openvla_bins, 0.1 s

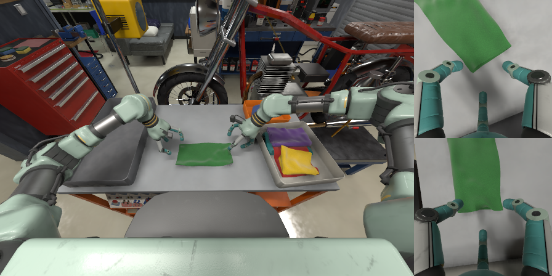R 131 21 656, -45 57 69, 53 -46 72, 81, tips 0 -48 147, 42 25 146, -42 24 147. L -166 25 655, 32 57 75, -15 82 -56, 81, tips 0 48 147, 42 -24 146, -42 -24 147. Base. Head 0 52. Camera 1491, 0 -61 -79

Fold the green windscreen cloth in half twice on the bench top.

127 129 128 130 128 120 146 128 128 128 128 128 128 128 128 128 129 129 128 131 133 141 146 128 128 128 128 128 128 128 128 128 128 128 128 128 128
